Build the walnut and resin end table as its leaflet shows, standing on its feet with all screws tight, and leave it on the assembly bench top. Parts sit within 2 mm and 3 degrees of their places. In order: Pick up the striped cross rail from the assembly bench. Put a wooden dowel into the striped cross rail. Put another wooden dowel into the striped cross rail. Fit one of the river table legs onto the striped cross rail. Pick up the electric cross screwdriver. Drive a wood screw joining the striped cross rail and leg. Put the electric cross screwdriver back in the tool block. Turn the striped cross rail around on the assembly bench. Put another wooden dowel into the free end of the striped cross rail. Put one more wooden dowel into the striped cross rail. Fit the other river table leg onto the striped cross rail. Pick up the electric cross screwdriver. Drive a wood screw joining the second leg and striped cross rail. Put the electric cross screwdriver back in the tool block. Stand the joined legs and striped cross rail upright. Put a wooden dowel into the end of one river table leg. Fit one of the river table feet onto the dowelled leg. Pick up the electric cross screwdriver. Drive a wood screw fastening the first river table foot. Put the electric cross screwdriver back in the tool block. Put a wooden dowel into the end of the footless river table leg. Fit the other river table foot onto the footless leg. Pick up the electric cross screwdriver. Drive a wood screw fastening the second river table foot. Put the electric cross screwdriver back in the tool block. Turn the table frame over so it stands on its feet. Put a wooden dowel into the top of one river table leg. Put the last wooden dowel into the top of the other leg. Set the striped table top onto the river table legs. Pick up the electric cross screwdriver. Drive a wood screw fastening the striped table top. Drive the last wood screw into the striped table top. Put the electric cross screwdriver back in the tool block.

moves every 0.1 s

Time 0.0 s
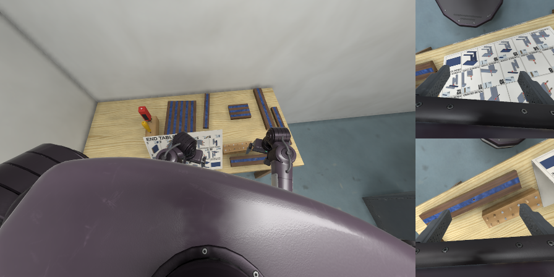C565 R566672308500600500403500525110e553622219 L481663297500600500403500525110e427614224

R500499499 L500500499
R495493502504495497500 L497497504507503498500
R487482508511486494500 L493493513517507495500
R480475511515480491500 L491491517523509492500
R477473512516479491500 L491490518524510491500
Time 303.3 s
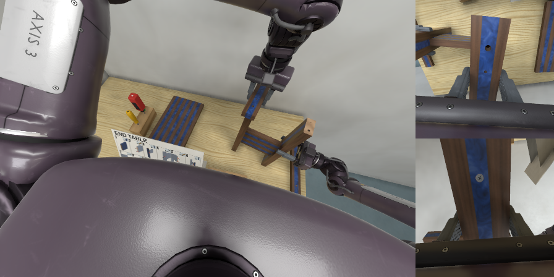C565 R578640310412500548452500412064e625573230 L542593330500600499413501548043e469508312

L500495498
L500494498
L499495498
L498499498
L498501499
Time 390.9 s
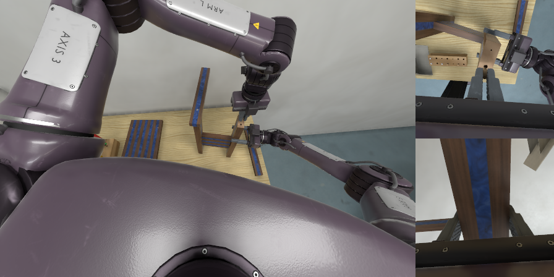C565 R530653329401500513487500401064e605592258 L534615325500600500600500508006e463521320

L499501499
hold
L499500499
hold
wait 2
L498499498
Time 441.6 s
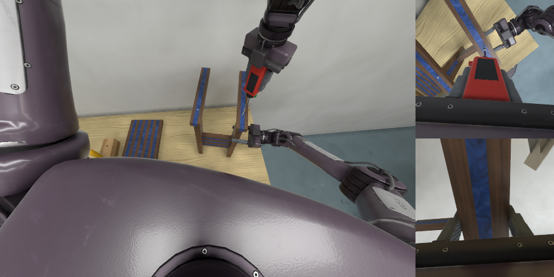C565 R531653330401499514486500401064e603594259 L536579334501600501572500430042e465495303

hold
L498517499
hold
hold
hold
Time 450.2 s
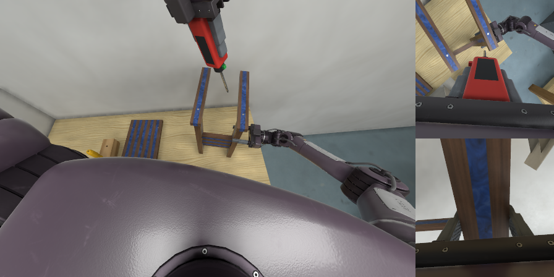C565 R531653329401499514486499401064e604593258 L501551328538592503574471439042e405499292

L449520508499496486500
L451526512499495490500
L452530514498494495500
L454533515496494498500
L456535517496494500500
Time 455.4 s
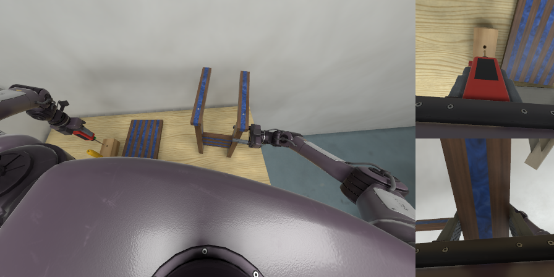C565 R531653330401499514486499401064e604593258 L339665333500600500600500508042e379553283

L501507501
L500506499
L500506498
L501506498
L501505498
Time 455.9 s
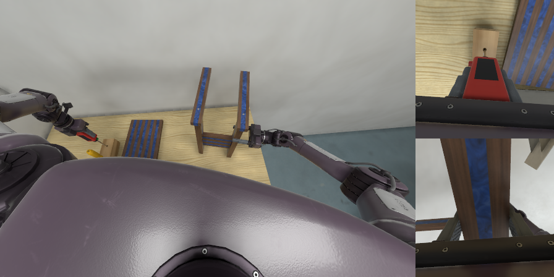C565 R531653330401499514486499401064e605593258 L339670334500600500600500508042e381555286

L501504499
L501505499
L501505499
hold
hold
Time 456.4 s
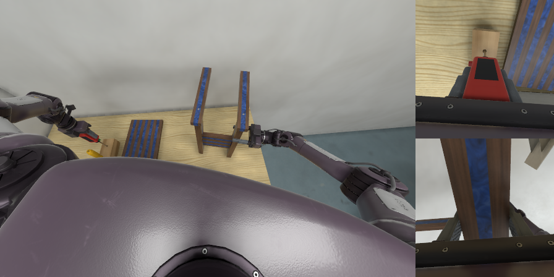C565 R531653330401499514486499401064e605593258 L339673334500600500600500508042e382557287

hold
L501504498
L501511498
L500516499
L500517500
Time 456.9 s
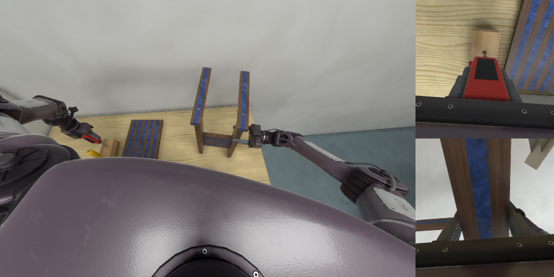C565 R531653330401499514486499401064e604593258 L339678334500600500600500508042e384561289

L501516499
L501513498
L501510498
L501507498
L501503499
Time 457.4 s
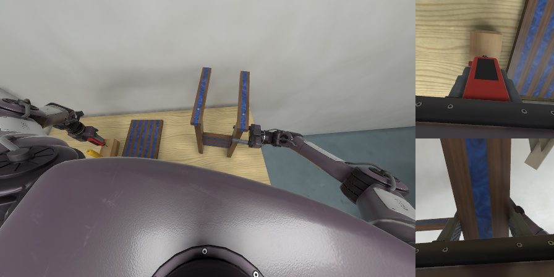C565 R531653330401499514486499401064e604593258 L339686334500600500600500508042e387569292

hold
hold
L500497498
L500498498500500500520
hold
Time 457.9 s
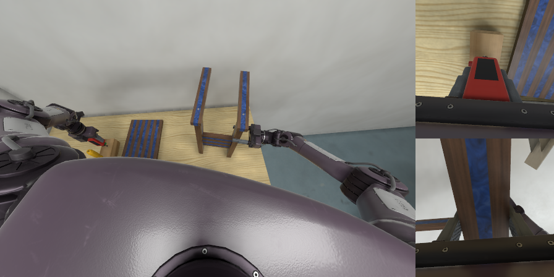C565 R531653330401499514486499401064e604593258 L339687334500600500600500508042e388570292

hold
hold
hold
hold
hold
hold
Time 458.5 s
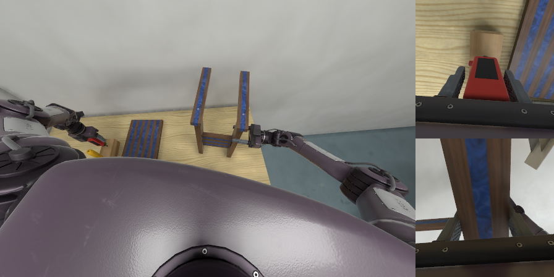C565 R531653330401499514486499401064e604593258 L339687334500600500600500508062e388570292

L501479499
L501458499
L500444498
L504441497500499499532
L521448492497495494500
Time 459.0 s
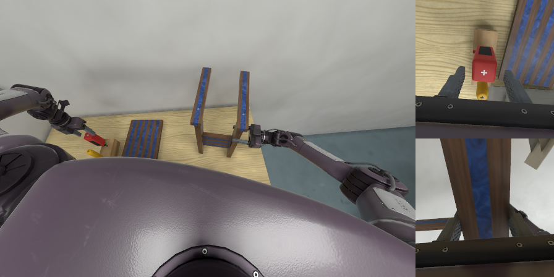C565 R531653330401498514486499401064e604593258 L340662334501600500600499510062e379553283

L539460488494492489500
L553479484492488485500
L561495481490485483500
L565502480489485481500
L566502480489485480500
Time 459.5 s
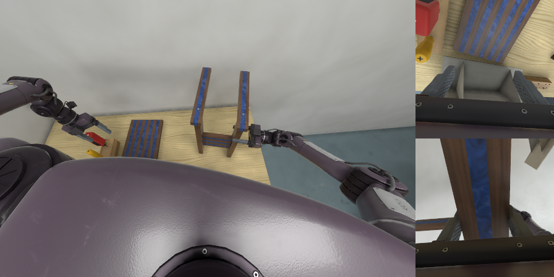C565 R531653330401498514486499401064e604594258 L371656325532594488590474535094e376550275

L567499482489484480500
L568494486489483480500
L568489489487484480500
L567485492485486481500
L566479498484488482500
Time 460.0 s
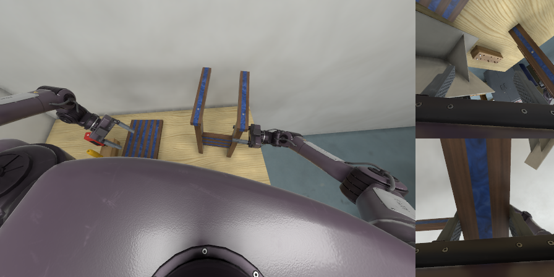C565 R531653330401498514486499401064e604594258 L404652320563575483566459564094e375550274

L563474502483489483500
L562470506482490483500
L561468509482490482500
L560468512482491483500
L559469514481492483500
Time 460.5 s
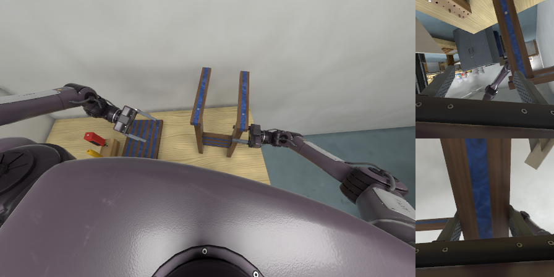C565 R531653330401498514486499401064e604594258 L440635326588541477537470588094e377551278

L558470518480494483500e508505520
L556472520480496484500e511510522
L552474522481497485500
L547479519482497487500
L537482516486497489500
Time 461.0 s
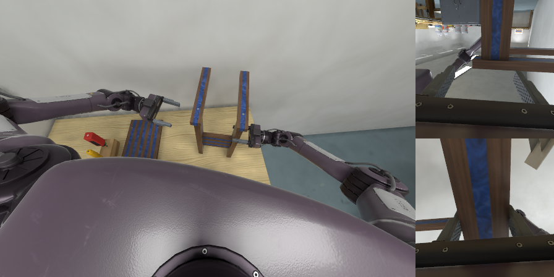C565 R531653330401499514486499401064e604593258 L468621337596507474527495596094e382558288

L526487511490497492500
L513493505495498495500
L504497501
hold
L500500499
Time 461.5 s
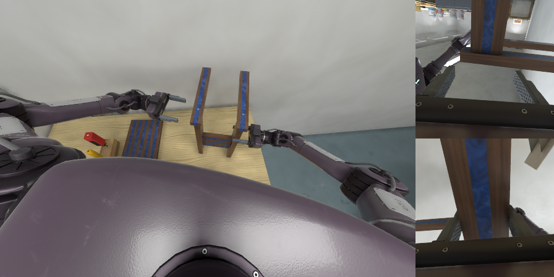C565 R531653330401499514486499401064e604593258 L473619339597499476524500597094e384564290

hold
hold
L500500499
hold
L500500499
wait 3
R498499498 B500499502
R498499497500501500500 B501496504
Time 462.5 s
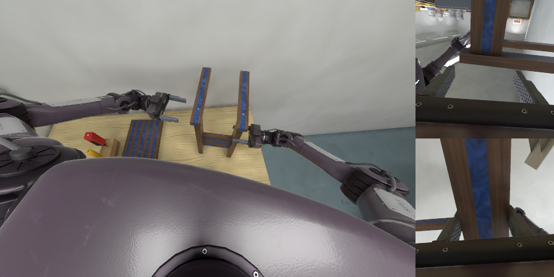C565 R531653329401499514486499401064e604593257 L473619340597499476524500597094e384564290

R497499497 B502493507
R497499496500501500500 B503491510
R496499495501502500500 B503489512
R496499495501502500500 B504488513
R495499495500502500500 B504487515
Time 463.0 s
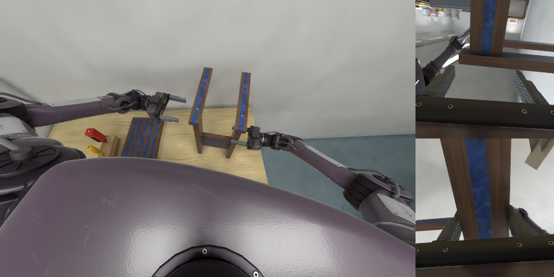C565 R529653328402499519481499402064e605595253 L473619340597499476524500597094e384564291

R495499495500503500500 B504486515
R495499495 B504486515
R495499495501502499500 B504487514
R495499496500502499500 B504489513
R496499496500502500500 B503491510
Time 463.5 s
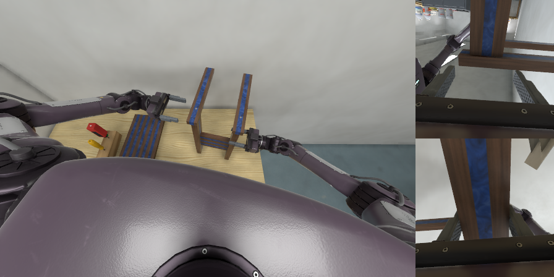C565 R527653326403499524476499403064e606596248 L473619340597500476524500597094e383564290

B502492508
R496499498 B502494506
R498499498501500499500
hold
hold
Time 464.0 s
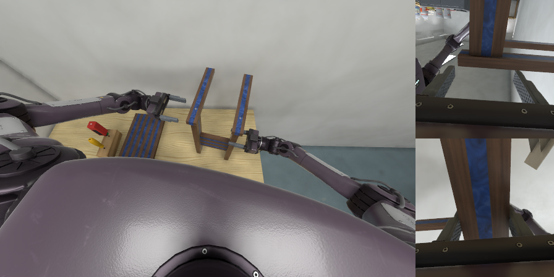C565 R527653326403498525475499403064e607597247 L473619340597499476524500597094e384564290

hold
hold
hold
R500499499500500500500
L500501499
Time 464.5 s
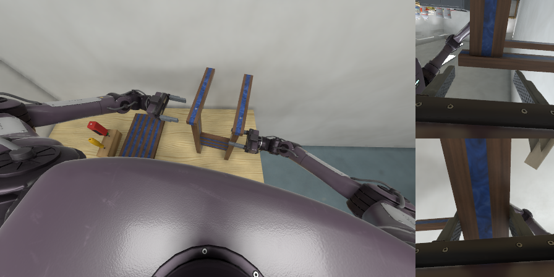C565 R527653326403498525475499403064e607597247 L473619340597499476524500597094e384564290

Re501503500 L500503499e501506502
Re503505499 L500506498e501509501
Re504506499 L500508498e501511501
R500498499e504507498 L500510498e501512502
R500498499e505509497 L500512499e501514502
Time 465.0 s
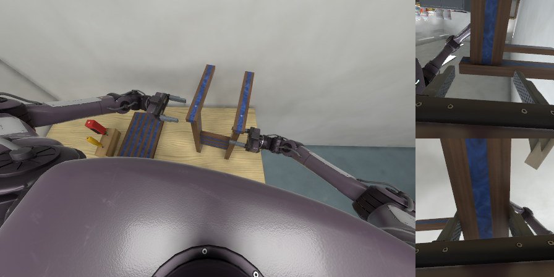C565 R527648326403498525475499403064e609594246 L473620340597499476524500597094e384563290

Re506510497 L500514499e501517502
Re506511497 L500516498e501519501
Re506513497 L500517498e501520501
Re506514496 L501518499e501521502
Re506514497 L501519499e502522502
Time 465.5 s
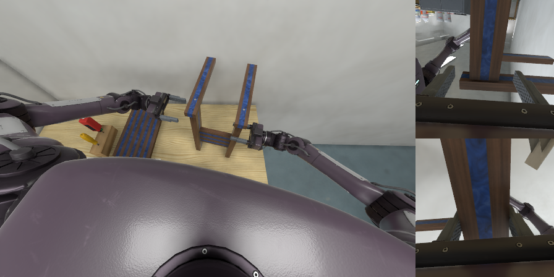C565 R528638326403499525475499403064e613591242 L473619340597499476524500597094e384563290

Re506514497 L500520498e502522502
Re505515497 L500521498e502522502
Re505515497 L500520499e502522502
Re505515498 L500520499e502523502
Re504515498 L501520498e501523501
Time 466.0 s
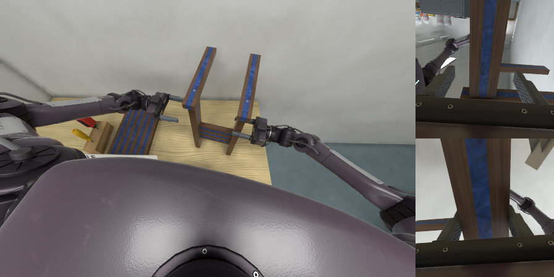C565 R527626326403499525475499403064e617587239 L473620340597499476524500597094e384563290

Re504515499 L501519498e501522502
Re504515499 L500518498e501521502
Re503515499 L500516499e501520501
Re502513500 L500515499e501518501
Re502511500 L500514498e502516502
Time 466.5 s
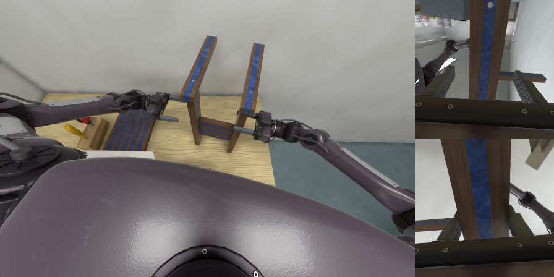C565 R528616326403499525475499403064e619584237 L473619340597499476524500597094e384563290

Re501510501 L500512498e502513502
R500499498e501508502 L501509499e502511502
Re500506502 L501507499e501509503
L500504498e501507501
L500502498
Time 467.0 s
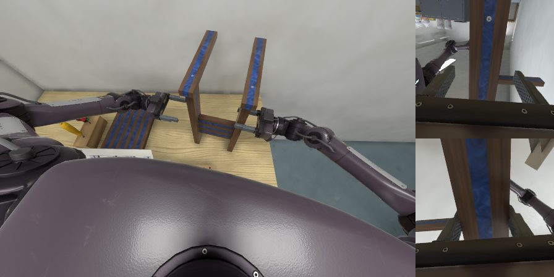C565 R527611326403499525475499403064e620583236 L473619340597499476524500597094e384564290

hold
R500499499
hold
hold
L487505502
R499499499 L478510504
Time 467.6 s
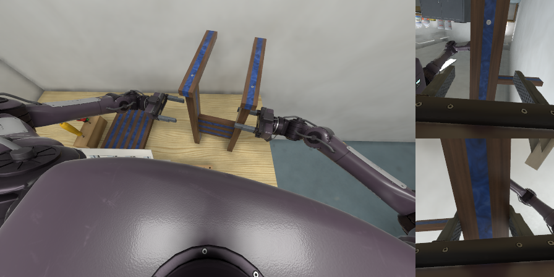C565 R527611326403499525475499403064e620583236 L469621341597500476524500597094e384564290

L488509500
R498499498 L504506496
L512504495
R498499498501499501500 L513501495
L509500496
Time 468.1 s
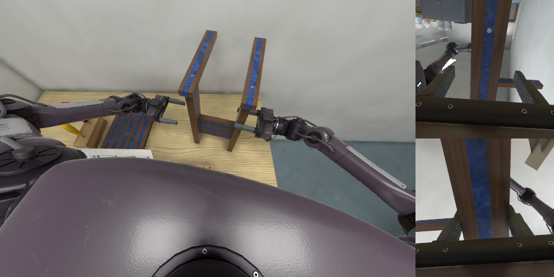C565 R527612326403499525475499403064e620583236 L472624339597499476524500597094e385566291

L505500498
hold
L501499499
hold
hold
hold
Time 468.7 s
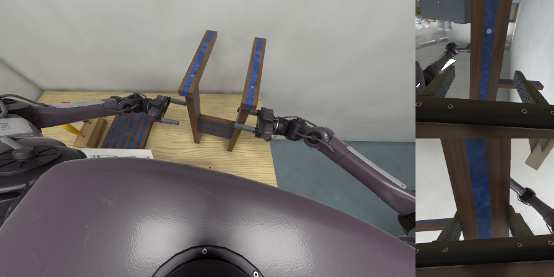C565 R527612326403499525475499403064e620583236 L473624339597499476524500597094e385566291

L509499498500501501500
L518500496499502501500
L525500494499502500500
R498499499501499501500 L527500493
L526499492
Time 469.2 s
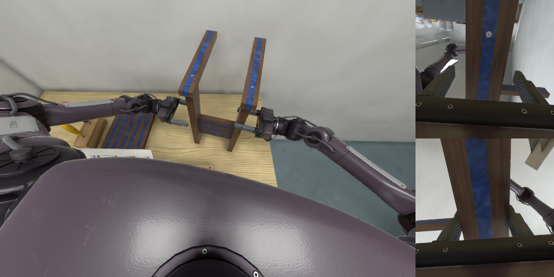C565 R527611326403499525475499403064e620583237 L484624337596500473527501596094e388568294

L523499492
L517499494
L512499495
L506499497
hold
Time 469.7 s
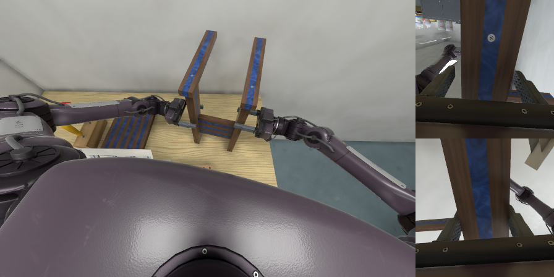C565 R527612326403499525475499403064e620583237 L492624335596500473527501596094e389570295

hold
L499500499500501500460
L499500499500501500460
L500499499500500500460
L500499499
hold
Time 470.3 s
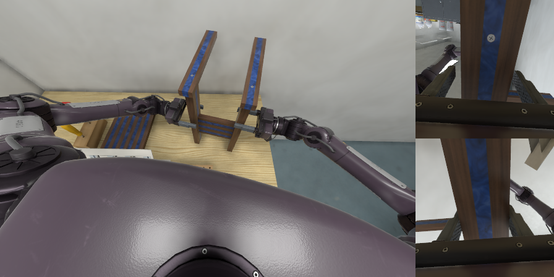C565 R527611326403499525475499403064e620583237 L492624335596500473527501596085e390570295

L499500499500500500460
L499500499500500500460
L499500498500500500490
L499500499500500500490
L499499499500500500490
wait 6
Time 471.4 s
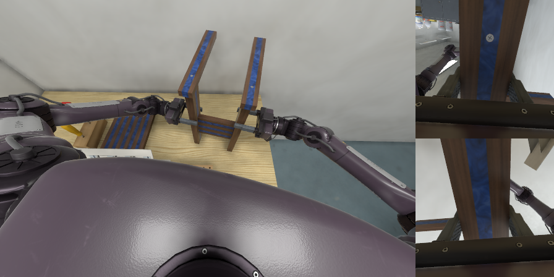C565 R527611326403499525475499403064e620583237 L492624335596500473527501596064e389570295

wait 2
R502489500 L503489501
R507480502502499501500 L508480503501501500500
R511476502508500499500 L512476505507501498500
R512481498514500498500 L514480505513501497500
R512490498519500497500 L514488506518501496500
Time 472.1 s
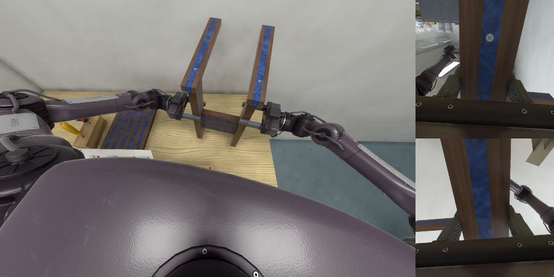C565 R531604326403499526474508404064e622580234 L496617337596501473527492596064e390567296

R511499498523500497500 L513495507521502495500
R509505499523500497500 L512500508521502495500e514498517
R509505499523501496500 L512500509521503495500e514498516
R509505499523501496500 L512499508521503495500e514501514
R509506499523500496500 L512498507521502496500
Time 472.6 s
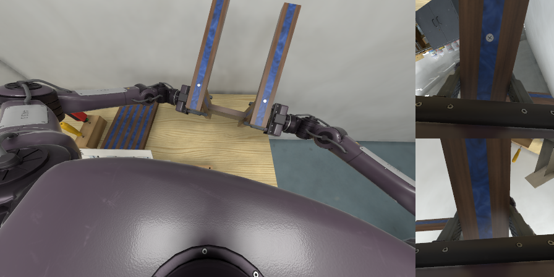C565 R537607326404495527475549417064e623578233 L503617342596505472527451583064e395567302

R509506501523500496500 L512497508522502496500
R508507502523501496500 L512498509522503496500
R508507502523501496500 L511498508521502495500
R508507502523501495500 L511497507521502495500
R509507503522501495500 L511497506521502496500
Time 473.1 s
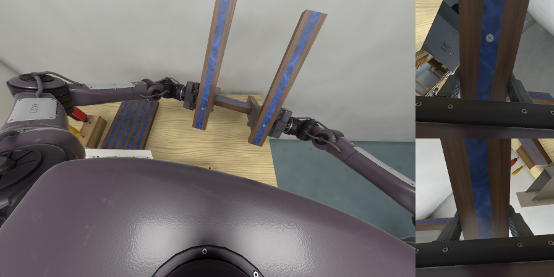C565 R542613328404491526479582447064e622579236 L509617348596509472523418553064e400565308

R509508503523501496500 L511497506521502496500
R508509503523501496500 L510497505521502496500
R508508504523501496500 L510497504522502496500
R508509504522501495500 L509497503521501496500
R507509503522502495500 L508498502521501496500
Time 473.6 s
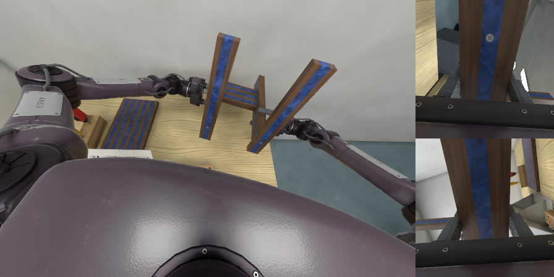C565 R548619331403488523485598487064e620580241 L515616352596513475516402513064e405563312

R506509503522501496500 L508498501521501496500
R507509504522500496500 L507498499520500496500
R507509505522500496500 L506499498520499496500e506495505
R506509505522500496500 L506499497520499496500e505496504
R506509504522500496500 L505500495520499496500e503499502
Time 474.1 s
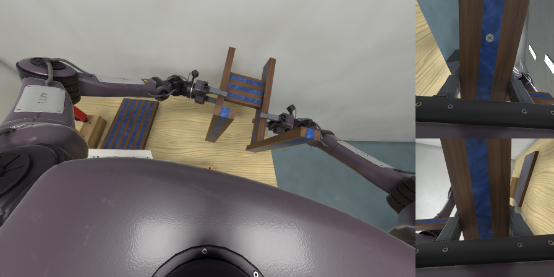C565 R552625334402487517493595530064e617581249 L519617352597515481509405470064e407560314

R506508504522500496500 L505500494520499496500e503500502
R506508504522500496500 L504500493520499496500
R506508503522500496500 L504501492519499496500
R505508502522500496500 L504502490519499496500
R505507501522500496500 L503502489519499496500
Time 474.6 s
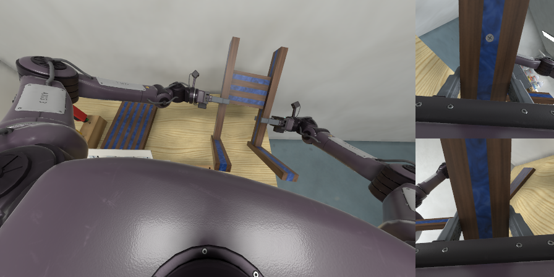C565 R556631336401490510499574567064e612583257 L522619349599513489503426433064e406560314

R505506501522500496500 L503502488518499496500
R505506501522500496500 L503502488518499495500
R505505501522500497500 L503503488518499495500
R505505501522500497500 L503503488518499495500
R504504500523500497500 L503503486518499495500
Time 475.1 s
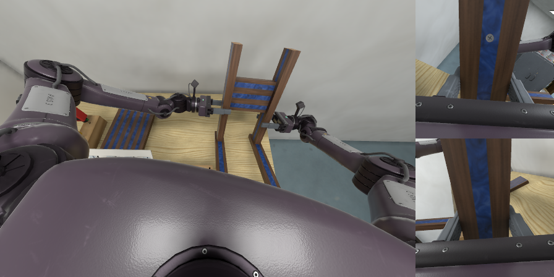C565 R560636337400495504501539592064e606586262 L524622344600508496500461408064e407562314

R504502499522500497500 L502503486518499495500
R504502499522500497500 L502504486518499495500
R503504499521500497500 L502507487517499495500e505519497
R502512499514501498500 L501513491510500496500e504524494
R500518498506501500500 L500518495502500497500e507524495
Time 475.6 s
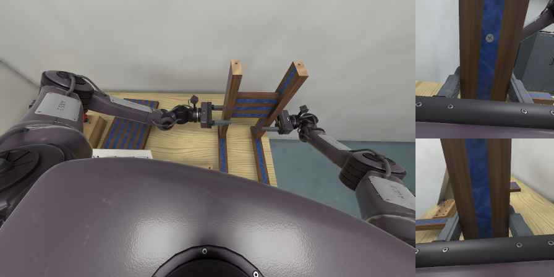C565 R562641338400500501501501600064e600590266 L526628338600502500500498400064e409570313

R499518497 L499518496
R499512498 L499513498
R499504499 L499506498
R499501498
hold
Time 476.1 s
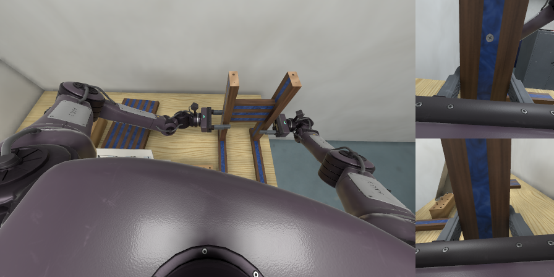C565 R562647338400501500500500600064e592594270 L526634338600499500500500400064e412576312

hold
R500498499500500500500 L501499500496500500500
hold
hold
hold
R500497498 L500498499
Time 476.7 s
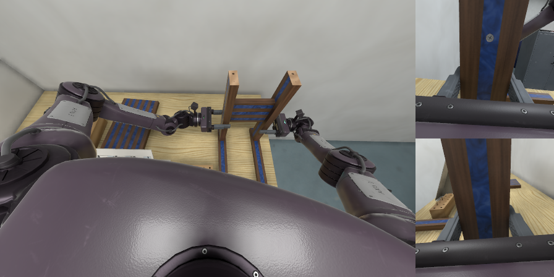C565 R562647338400501500500500600064e593594270 L526634338600499500500499400064e412576312

hold
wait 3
R499497498500500500500
hold
hold
R499497497
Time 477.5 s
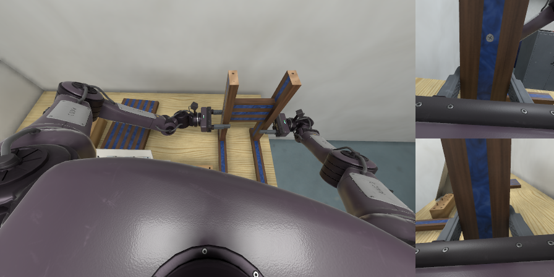C565 R562647338400501500500501600064e593593269 L525634338600500500500498400064e411575312

R499498497500500500526 L500499498500500500526
hold
hold
hold
hold
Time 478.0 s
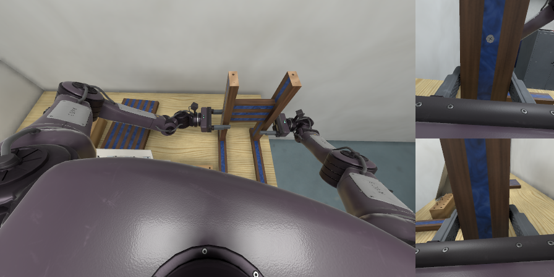C565 R562646338400501500500500600081e593594269 L526634338600499500500499400075e412575312

hold
hold
hold
hold
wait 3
R498497498501501500500
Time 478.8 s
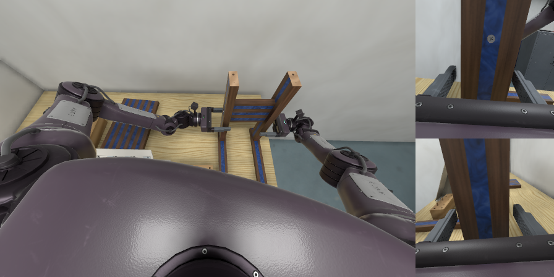C565 R562646338400501500500501600090e593594269 L526634338600500500500498400090e412575312

R498496498
hold
hold
hold
R509484498 L484489499501500501500
R520468498 L469479497500500501460
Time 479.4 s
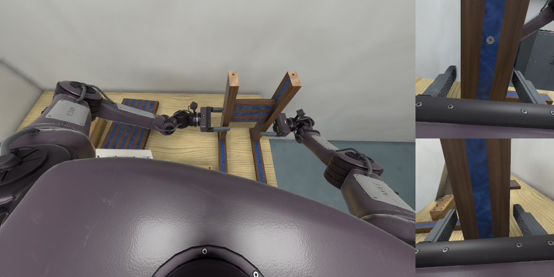C565 R563644338400501501501500600090e597592267 L523632338600500501501499400090e409573311

R527455497 L460478492497500504460
R528448495 L461485486492499509460e459471476
R530444493500501501500 L471501477485497518460e462475471
R528445488498501502500 L483519468479496525460e474481477
R524450476491501508500 L490529465477493528460e485488485
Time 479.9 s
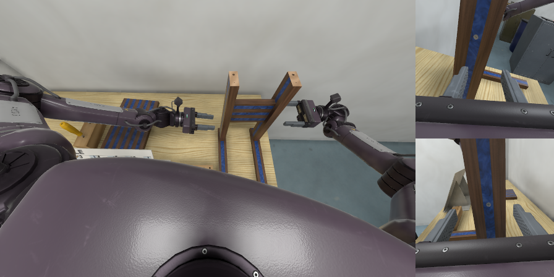C565 R579616335400500502502501600090e616577257 L506630329597526502508478403045e390559299

R519455464483503513500 L492532466478491529500e492493492
R506462460478505510500 L491533466479489529500e500496501
R492468462475505505500 L488531466480487529500e507497509
R484475469474505500500 L485522469484486526500
R482481475473505496500e511457460 L483514473488485523500
